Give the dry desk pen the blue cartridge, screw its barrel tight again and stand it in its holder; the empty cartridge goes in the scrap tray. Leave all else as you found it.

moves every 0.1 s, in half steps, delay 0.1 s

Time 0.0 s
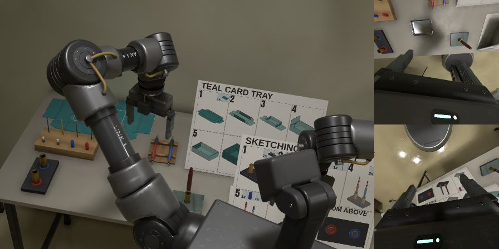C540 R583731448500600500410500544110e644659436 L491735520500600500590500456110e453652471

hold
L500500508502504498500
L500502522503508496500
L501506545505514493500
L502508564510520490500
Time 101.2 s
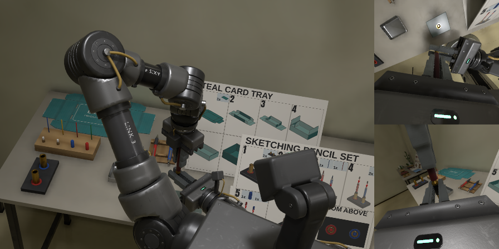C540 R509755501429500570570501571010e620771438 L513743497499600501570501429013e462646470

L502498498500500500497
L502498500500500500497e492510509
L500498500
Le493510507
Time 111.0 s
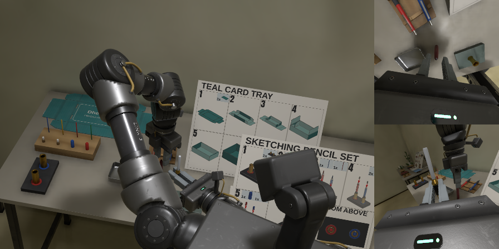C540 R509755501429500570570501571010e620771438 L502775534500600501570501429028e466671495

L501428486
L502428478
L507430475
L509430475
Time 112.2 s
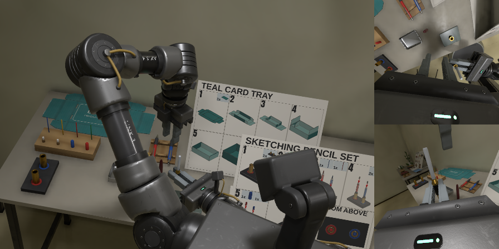C540 R509755501428500570570501571010e620771438 L508736514499600501567501426028e462650475

L520458441498504500500
L520468439498504500500
L523486435
L523506435
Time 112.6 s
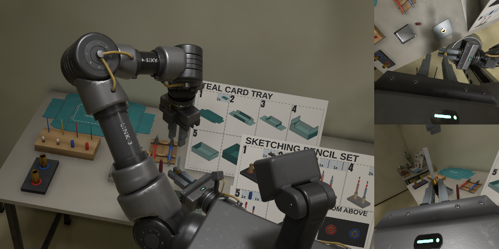C540 R509755501428500570570501571010e620771438 L512731504500600500566500425028e460646469

L517534452
L511552476
L503554493
L500544500
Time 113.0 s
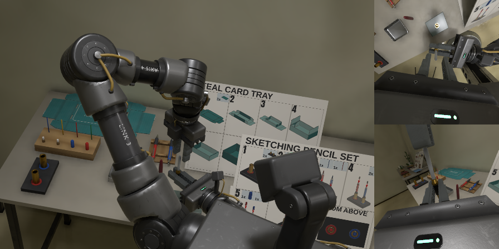C540 R509755501429500570570501571010e620771438 L514739497499600500566500425028e460648472

L500524500
hold
hold
hold
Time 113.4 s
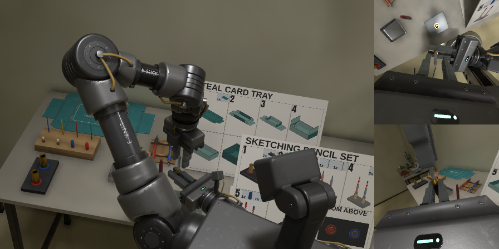C540 R509755501429500570570501571010e620771438 L514742497500600500566500425028e460649473

hold
L496500501500500500497
L494500501500500500497
L494500499500500500497
hold
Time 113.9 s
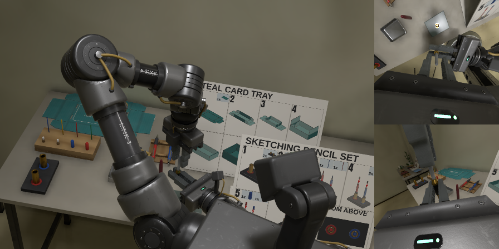C540 R509755501429500570570501571010e620771438 L513742497500600499566500425022e459650473

L500500500500500500497
hold
L502500500500500500497
hold
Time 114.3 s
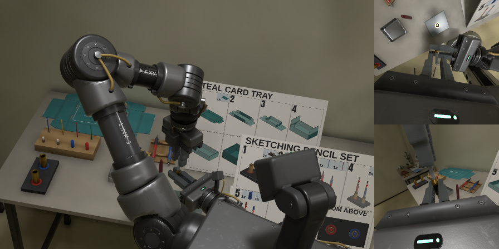C540 R509755501429500570570501571010e620771438 L513742497500600499566500425016e459650473

L500498498500500500497
hold
L500500500500500500497
L500500500
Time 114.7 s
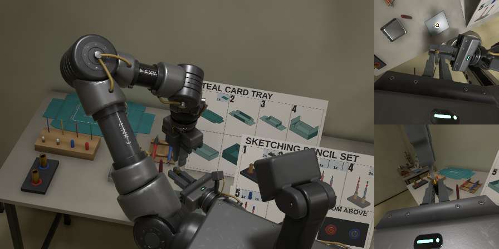C540 R509755501429500570570501571010e620771438 L513742497500600499566500425010e459650473

L500500500500500500497
hold
hold
hold
L500500500500500500497
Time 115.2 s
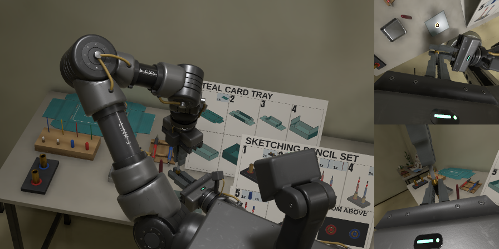C540 R509755501429500570570501571010e620771438 L513742497500600499566500425006e459650473

hold
hold
L500498498500500500505
L500496498
L500494498
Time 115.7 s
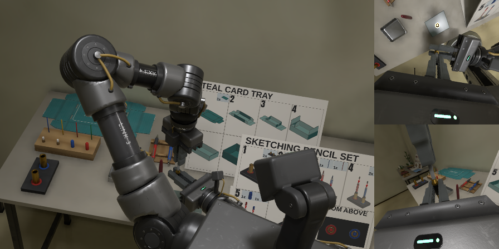C540 R509755501428500570570501572010e620771438 L513742497500600500566500425006e459650473

L500492500
L500492500
L500490500
L500488500
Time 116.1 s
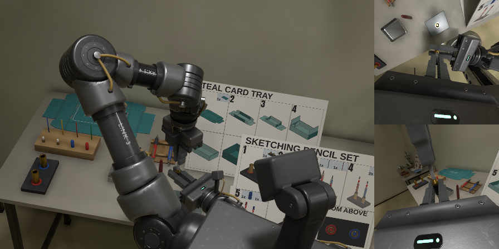C540 R509755501428500570570501572010e620770438 L513741497500600500566500425006e459649472

L500486500
L500486500
L500486500
L500486500
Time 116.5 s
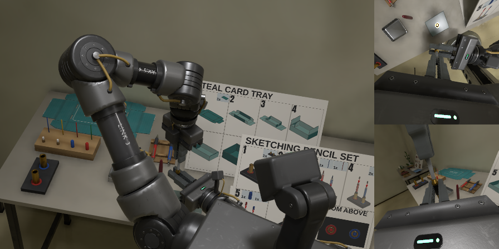C540 R509755501429500570570501571010e620771438 L513739497500600499566499425006e459648471

L500486500
L500486500
L500486498
L500488498
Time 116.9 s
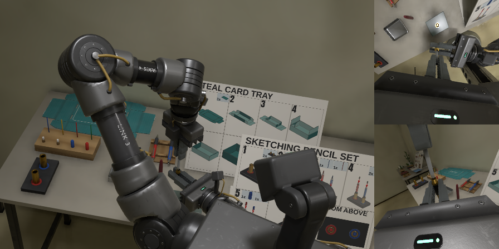C540 R509755501429500570570501571010e620771438 L513736497500600500566500425006e459647469

L500488498
L502488500
L502490502
hold
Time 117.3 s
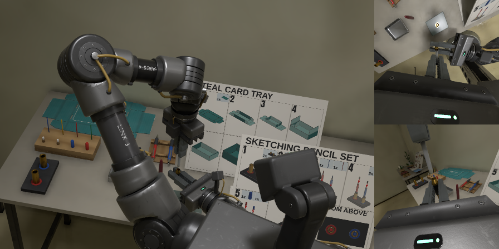C540 R509755501429500570570501571010e620771438 L513734497500600500566500425006e459646468

L500498500
Le497504504
hold
hold
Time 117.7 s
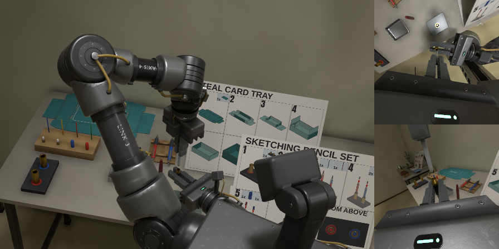C540 R509755501429500570570501571010e620771438 L513734497500600499566500425006e459647469

L488500508502502498500
L476500518503506493500
L459500531507508487500
L448502539509508485500
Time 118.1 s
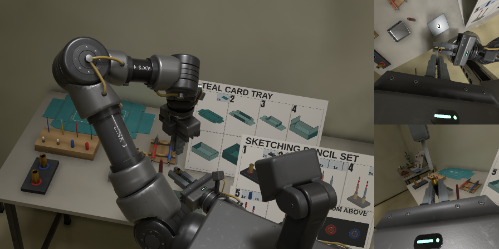C540 R509755501429500570570501571010e620771438 L508734502506600502563498422006e453650467

L441502543509510483500
L445502544509510483500
L447506543509510483500
L449512541511510484500
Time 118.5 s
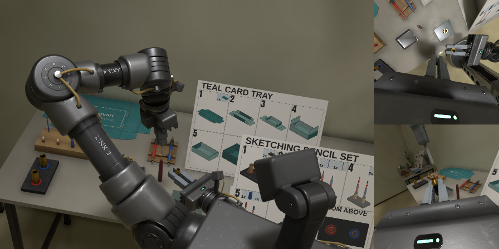C540 R509755501429500570570501571010e620771438 L498734509517598507558496419006e439661464

L454528538512512480500e438572484
L459544535512514478500
L463556534512514478500e441602489
L467560534512514478500e450604486
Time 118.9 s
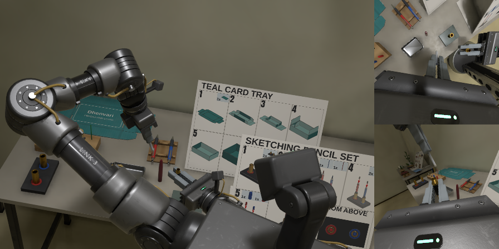C540 R509755501428500570570501571010e620770438 L490742516532594512549494413006e426678461

L467560532512512478500e457592481
L468556530512512478500
L468554528512514478500
L468556528512514478500
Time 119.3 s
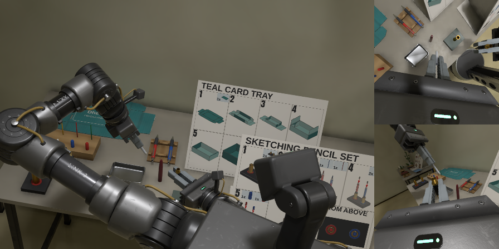C540 R509755501428500570570501572010e620770438 L483753523548587516540494409006e419694458

L466554528512514478500
L466552528513512476500
L466552528513512476500
L464554528513512476500
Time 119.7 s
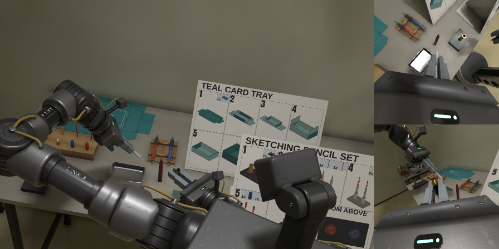C540 R509755501429500570570501571010e620770438 L477764528562576517530496405006e417697455

L464554528512514478500
L469554524512514478500
L484560519507508485500
L501566516503502493500
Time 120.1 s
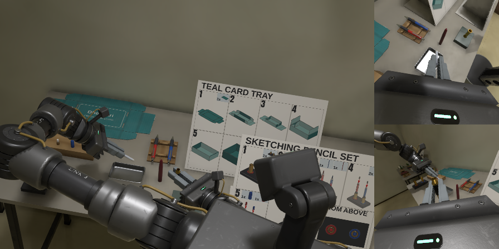C540 R509755501429500570570501571010e620770438 L471777534574565516522500402006e418704458

L514570511
L517570507
L515558505
L512542502
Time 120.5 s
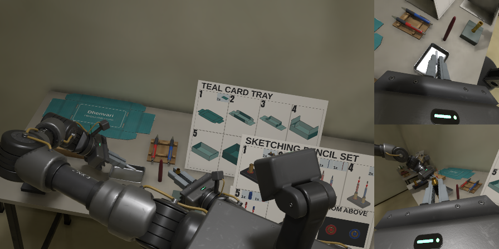C540 R509755501429500570570501571010e620770438 L474789535575565517522500402006e420711463

L506522501
L502508498
hold
hold
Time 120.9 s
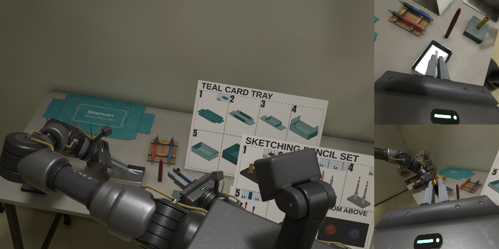C540 R509755501429500570570501571010e620770438 L474791535574565517522500402006e420713464

hold
L500500500500502500518
hold
L502500500500500500500
L502498500
